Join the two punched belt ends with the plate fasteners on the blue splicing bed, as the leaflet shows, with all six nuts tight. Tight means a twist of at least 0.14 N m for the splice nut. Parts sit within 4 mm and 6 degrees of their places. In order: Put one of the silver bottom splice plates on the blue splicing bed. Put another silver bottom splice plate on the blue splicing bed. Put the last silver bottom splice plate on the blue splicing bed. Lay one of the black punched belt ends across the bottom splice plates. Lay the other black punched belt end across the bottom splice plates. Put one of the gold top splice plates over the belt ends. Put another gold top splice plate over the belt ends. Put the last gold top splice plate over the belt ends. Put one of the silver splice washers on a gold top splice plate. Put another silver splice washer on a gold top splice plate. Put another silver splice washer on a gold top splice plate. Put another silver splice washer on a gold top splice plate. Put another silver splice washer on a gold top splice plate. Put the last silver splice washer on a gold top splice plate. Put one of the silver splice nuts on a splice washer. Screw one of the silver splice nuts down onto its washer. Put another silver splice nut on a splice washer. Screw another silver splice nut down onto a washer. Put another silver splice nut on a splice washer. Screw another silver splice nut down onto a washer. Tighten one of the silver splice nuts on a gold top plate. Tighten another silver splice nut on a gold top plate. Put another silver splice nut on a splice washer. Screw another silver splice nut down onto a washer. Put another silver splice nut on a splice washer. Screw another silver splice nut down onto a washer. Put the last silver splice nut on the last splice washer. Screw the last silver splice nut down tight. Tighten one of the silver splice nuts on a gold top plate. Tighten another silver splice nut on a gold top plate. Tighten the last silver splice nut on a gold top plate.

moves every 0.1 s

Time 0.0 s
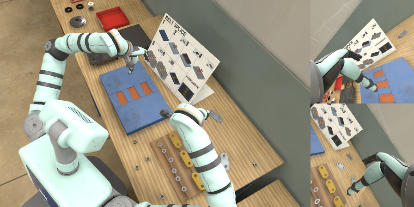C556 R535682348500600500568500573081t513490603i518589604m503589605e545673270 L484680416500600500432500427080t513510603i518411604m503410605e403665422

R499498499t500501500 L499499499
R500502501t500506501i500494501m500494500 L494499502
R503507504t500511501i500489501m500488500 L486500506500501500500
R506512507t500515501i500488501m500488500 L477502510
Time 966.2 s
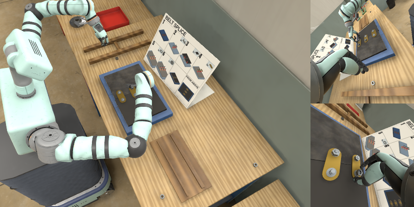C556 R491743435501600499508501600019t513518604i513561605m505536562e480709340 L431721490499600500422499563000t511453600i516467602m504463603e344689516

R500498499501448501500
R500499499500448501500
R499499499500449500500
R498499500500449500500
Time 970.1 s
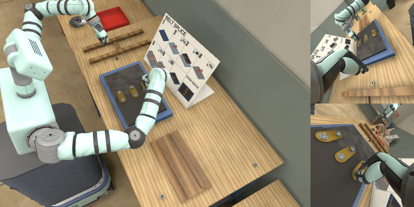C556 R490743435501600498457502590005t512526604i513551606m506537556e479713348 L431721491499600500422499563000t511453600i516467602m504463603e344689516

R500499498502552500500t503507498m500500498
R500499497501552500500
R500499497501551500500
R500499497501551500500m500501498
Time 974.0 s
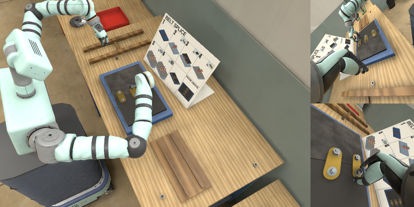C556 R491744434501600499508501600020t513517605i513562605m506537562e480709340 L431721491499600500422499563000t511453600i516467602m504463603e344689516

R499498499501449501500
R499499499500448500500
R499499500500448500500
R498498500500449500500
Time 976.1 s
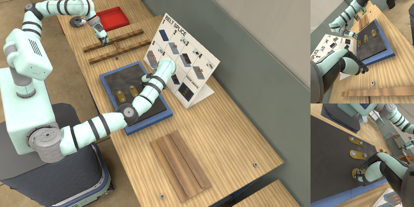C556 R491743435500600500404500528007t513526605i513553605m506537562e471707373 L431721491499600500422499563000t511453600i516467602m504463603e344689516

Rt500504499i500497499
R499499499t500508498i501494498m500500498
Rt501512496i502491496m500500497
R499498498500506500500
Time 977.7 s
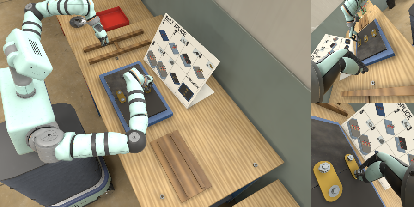C556 R490744435500600500567501574004t513529604i514553606m506537553e480705343 L431721491499600500422499563000t511453600i516467602m504463603e344689516

R500499498500552499500
R500498498500552499500
R500498498499552499500
R500498497499546499500
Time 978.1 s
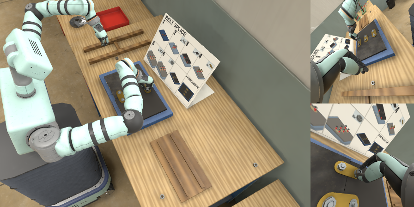C556 R490744435499600501600500505004t514528604i514553606m506537553e477695358 L431721491499600500422499563000t511453600i516467602m504463603e344689516

R500498498499537499500
R500497498499525500500
R500497497499511500500
R499498497
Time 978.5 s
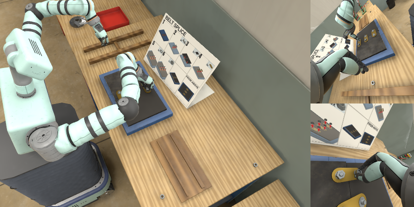C556 R491744435500600500594500467005t515528604i514552605m506537553e473689368 L431721491499600500422499563000t511453600i516467602m504463603e344689516

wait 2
Rt499505499i500494499
R499499498t499500500i500499500
Rt500499500i500501500
Rt500498500i500501500
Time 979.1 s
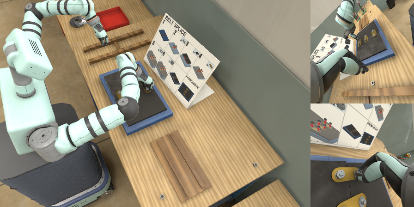C556 R491744435500600500594500467007t515526604i513554606m506537553e473689368 L431721491499600500422499563000t511453600i516467602m504463603e344689516

Rt500498500i500502500
Rt500497500i500503500
Rt499493500i500507499m500499504
Rm500500505
Rt499495500m499500506
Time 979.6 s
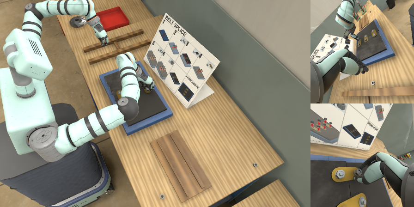C556 R491744435500600499595500467015t514520605i513560605m506536556e473689368 L431721491499600500422499563000t511453600i516467602m504463603e344689516

Ri499502500m499500505
Ri499500500m500500504
Rt499499500m500500503
R500498498500494500500
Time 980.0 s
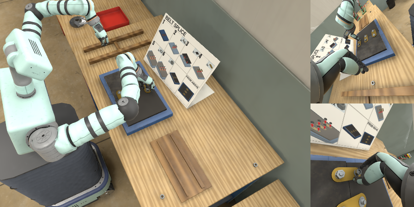C556 R491744435500600499595500467018t513518605i513561605m505537561e473689368 L431721491499600500422499563000t511453600i516467602m504463603e344689516

R499498498500482500500
R499499498500469500500
R500499498501458500500
R500499498501451500500
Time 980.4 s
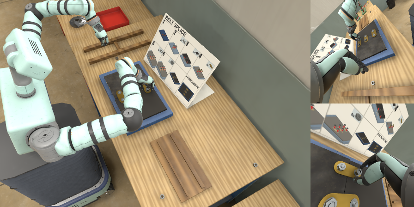C556 R490744435500600500599500511019t513518605i513561605m505537562e478696357 L431721491499600500422499563000t511453600i516467602m504463603e344689516

R499498498500448500500
R499498498500448500500
R500499499501449501500
R500499499501449501500
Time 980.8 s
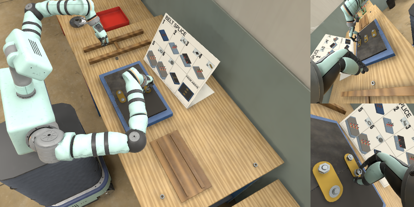C556 R490744434500600499570501572019t513518605i513561605m505537562e480707342 L431721491499600500422499563000t511453600i516467602m504463603e344689516

R500499499501448500500
R500499499501448501500e498519503
R500499499500449501500e497517515
R499499499500449501500
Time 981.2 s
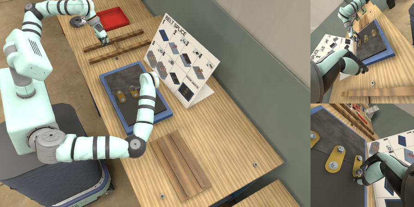C556 R491744434501600499489501599019t513518605i513561605m505537562e480714342 L431721490499600500422499563000t511453600i516467602m504463603e344689516

R499498499500448501500
R499498499501448500500
R499499499500449500500
R498499499499454500500
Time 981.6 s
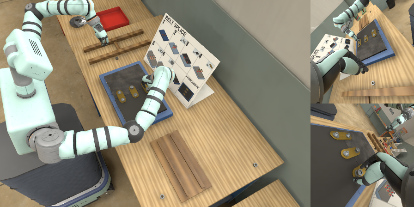C556 R491744434500600500421500562019t513518605i513561605m505537562e476712360 L431721491499600500422499563000t511453600i516467602m504463603e344689516

R498498499500463499500
R498498499500476499500
R499498498499490499500
hold
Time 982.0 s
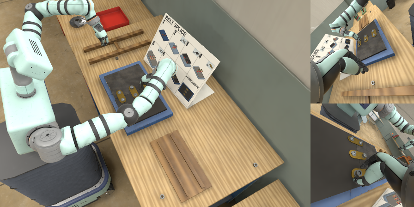C556 R491744435499600501404499528019t513518605i513561605m505537562e471707373 L431721491499600500422499563000t511453600i516467602m504463603e344689516

R499498497499500499500
hold
hold
Rt500505500i500496500
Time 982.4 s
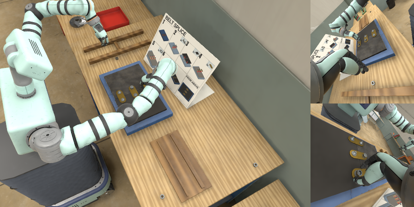C556 R491744435500600500404500528019t513518605i513561605m505537562e471707373 L431721491499600500422499563000t511453600i516467602m504463603e344689516

hold
Rt500505500i500496500
Rt500505500i500496500
Ri500496500
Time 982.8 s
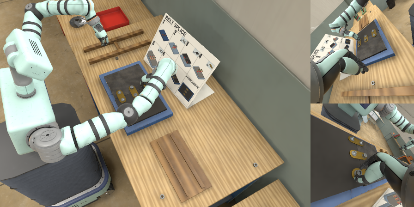C556 R491744435500600500404500528011t513523605i513557605m505537562e471707373 L431721491499600500422499563000t511453600i516467602m504463603e344689516

Rt500504500i500496500
Rt500504500i500496500
Rt499500500i501496500
Rt500499500i501495500
Rt500504499i500497499
Rt501509498i501494498m500500499
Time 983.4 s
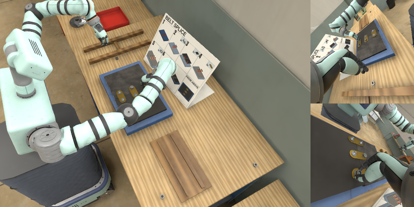C556 R491744435500600500404500528007t513525605i513552605m505537562e471707373 L431721491499600500422499563000t511453600i516467602m504463603e344689516

Rt501513496i501491496m500500497
R499498498500506500500
R499498498500518500500t501512496i501490497m500500497
R499498498500531500500m500500497
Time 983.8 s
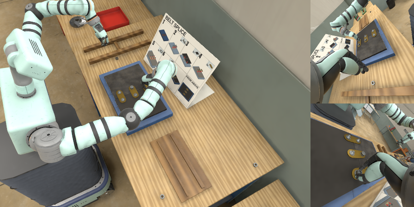C556 R491744435500600499411501546005t513527604i513552605m505537559e473709368 L431721491499600500422499563000t511453600i516467602m504463603e344689516

R499498498501543500500t501511497
R499498498501549500500m500500497
R499498498501551500500
R500498498501552500500
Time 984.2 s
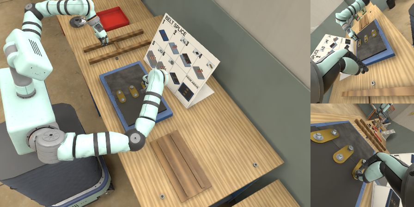C556 R491744435501600498466502594004t512528604i513553605m505537556e479714348 L431721491499600500422499563000t511453600i516467602m504463603e344689516

R500498498501552500500t502510497m500500498
R499498498501551500500
R499498498501551500500
R500499498501552500500m500501498
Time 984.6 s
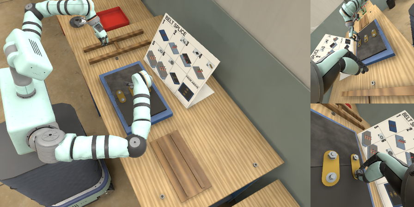C556 R490744435500600499542501591004t513529604i513553606m505537554e480708340 L431721491499600500422499563000t511453600i516467602m504463603e344689516

R500498498501552499500
R500498498500552499500
R500498498500552499500
R500498498500552499500
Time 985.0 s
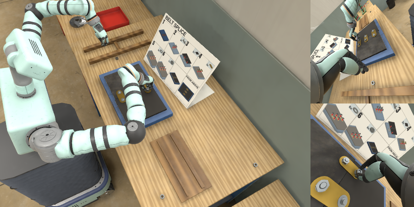C556 R490744435499600500594501534005t514529604i513553606m505538552e480700349 L431721491499600500422499563000t511453600i516467602m504463603e344689516

R499498498499552499500
R499498497499547499500
R500498497499537499500
R500497497499524499500
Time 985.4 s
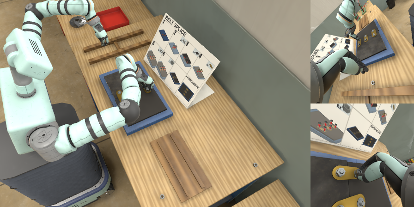C556 R491744435500600500596500472005t515528604i513553605m505538552e474690366 L431721491499600500422499563000t511453600i516467602m504463603e344689516

hold
R499497497500503500500
Rt498509497i502488496
hold
R499498498t499505499i501494499
R499499498t500501500i500501500
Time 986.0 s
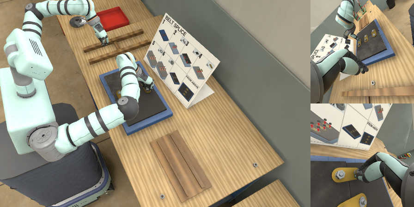C556 R491744435500600500594500467005t515528604i513553605m505538552e473688368 L431721491499600500422499563000t511453600i516467602m504463603e344689516

Rt500499500
Rt500499500i500502500
Rt500498500i500502500
Rt500497500i500503500
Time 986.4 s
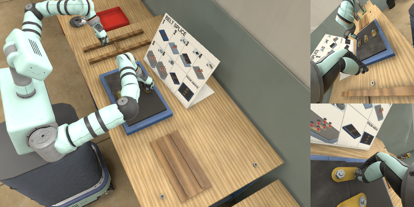C556 R491744435500600500594500467009t515526605i513555606m505538552e473688368 L431721491499600500422499563000t511453600i516467602m504463603e344689516

Rt499492500i500506500m500499504
Rm500498506
Rt499494500m500498506
Rt499497500m500500505
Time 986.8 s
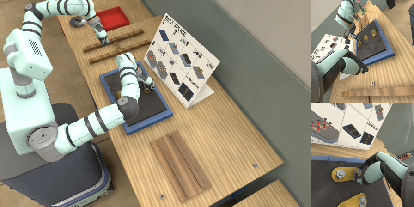C556 R491744435500600500594500467018t514518605i513561606m505536558e473688368 L431721491499600500422499563000t511453600i516467602m504463603e344689516

Rt499499500m500501504
Rm500501503
R500498499500493500500
R500499498500482500500m500500501
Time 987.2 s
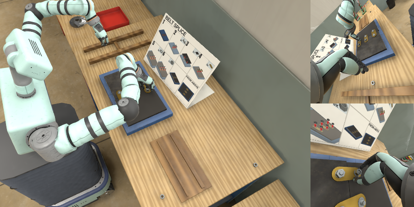C556 R491744435500600500597500475019t513518605i513561606m505537562e473689367 L431721491499600500422499563000t511453600i516467602m504463603e344689516

R499499498500469500500
R499499498500457500500
R499498498500451500500
R500498499500449501500
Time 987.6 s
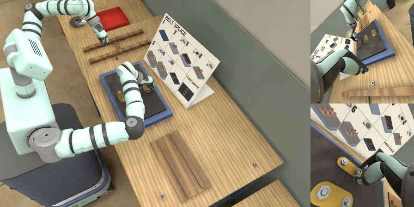C556 R490744435500600499595500530019t513518605i513561606m505537562e479698353 L431721491499600500422499563000t511453600i516467602m504463603e344689516

R500498499501448501500
R499498499501448500500
R500498498501449500500
R500498498501449501500
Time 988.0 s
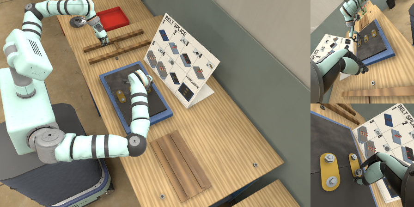C556 R490744434501600498537501593019t513518605i513561606m505537562e480707340 L431721491499600500422499563000t511453600i516467602m504463603e344689516

R500498499501448501500
R500499500501448501500
R500499500501449501500
R499499499500449501500
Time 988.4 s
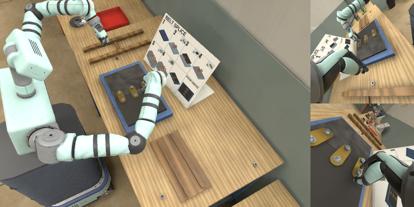C556 R491744434500600499460501592019t513518605i513561606m505537562e479713345 L431721491499600500422499563000t511453600i516467602m504463603e344689516

R498499499500448500500
R499498499500448500500
R499498499500454500500
R498498499500463499500
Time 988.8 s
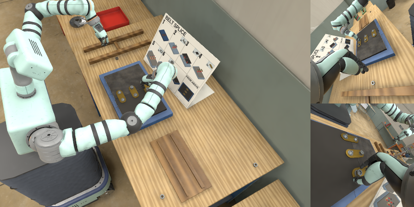C556 R491744435499600501409499542019t513518605i513561606m505537562e475710365 L431721491499600500422499563000t511453600i516467602m504463603e344689516

R498498498499476499500
R499498498499490499500
hold
hold
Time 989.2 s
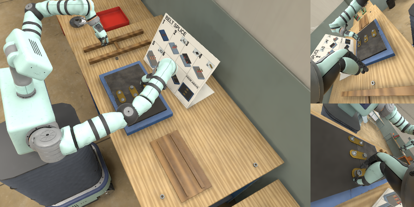C556 R491744435500600501404500528019t513518605i513561606m505537562e471707373 L431721491499600500422499563000t511453600i516467602m504463603e344689516

hold
Rt500506500i500494500
hold
Ri500494500
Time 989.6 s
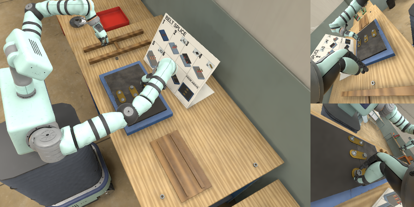C556 R491744435500600500404500528012t513522605i513556606m505537562e471706373 L431721491499600500422499563000t511453600i516467602m504463603e344689516

Rt500505500i500494500
Rt499504500i500494500
Rt499505500i500493500
Rt500505500i500498500
Rt500504499i501494498
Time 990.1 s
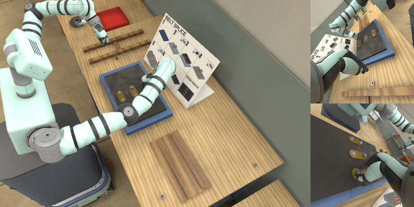C556 R491744435500600500404500528006t513526605i513552607m505537562e471706373 L431721491499600500422499563000t511453600i516467602m504463603e344689516

Rt501508497i502490496m500500498
Rt501511496i502486495m500500497
R499499498500506500500
R499498498500518500500m500500497
R499498498500531500500i502488496
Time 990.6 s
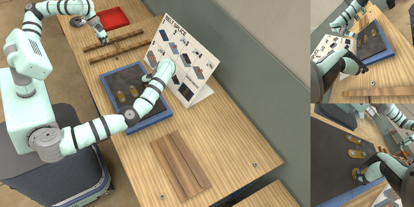C556 R491744435500600500408500540005t513526604i513551606m505537559e473708368 L431721491499600500422499563000t511453600i516467602m504463603e344689516

R499499497500543500500m500500497
R499498497501550500500
R499498498501552500500
R500498498501552500500t503510497m500500498
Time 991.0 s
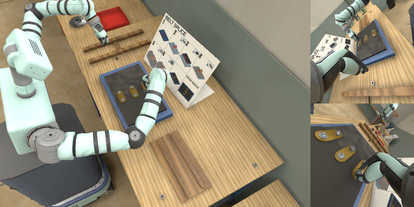C556 R491744435501600499457501590005t511527604i513551606m506537556e479713348 L431721491499600500422499563000t511453600i516467602m504463603e344689516

R500498498501551500500
R499499498501551500500
R499499498501552500500m500500498
R499498497501552499500
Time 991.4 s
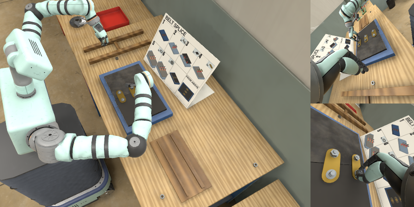C556 R491744435500600499533501594005t512528604i513552606m506537554e480707340 L431721491499600500422499563000t511453600i516467602m504463603e344689516

R499498497501552499500e499486516
R499498497501552500500e498486526
R499498498500552499500e495481535
R499498498499552499500e492477541
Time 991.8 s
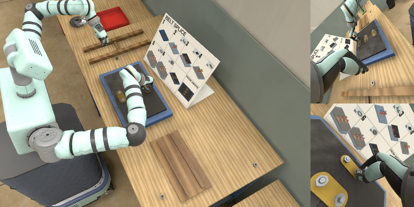C556 R491744435499600500590501543004t514528604i513553606m506537553e479699350 L431721491498600500422499563000t511453600i516467602m504463603e344689516

R499498498500552499500e487475544
R499498498500546499500
R499497498499537499500
R499497498499524499500
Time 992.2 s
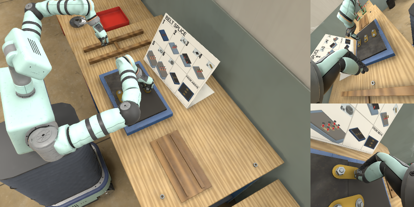C556 R491744435500600501598500482005t514528604i513552606m506537553e474689366 L431721491499600500422499563000t511453600i516467602m504463603e344689516

R500497498500511499500
hold
hold
hold
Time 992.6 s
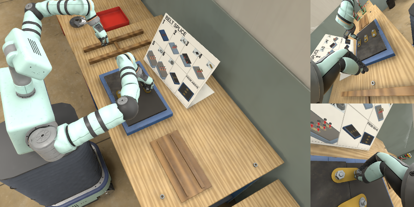C556 R491744435500600500594500467005t514527604i513551606m506537553e472688368 L431721491499600500422499563000t511453600i516467602m504463603e344689516

R499498498t500505498i501494498
Rt501500500i500499500
R499499498t500499500i500501500
Rt500499500i500502500
Rt500498500i500502500
Rt500497500i500503500
Rt499492500i500508500m500500503
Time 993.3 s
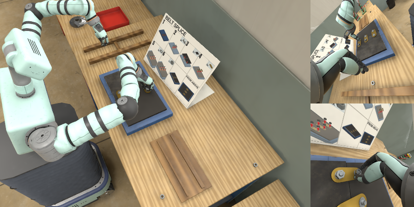C556 R491744435501600500594500467009t515524604i513554606m506537553e472688368 L431721491499600500422499563000t511453600i516467602m504463603e344689516

R499498499t499494500m500500505
Rt499496500m500500507
Rt499499500
Rm500500504
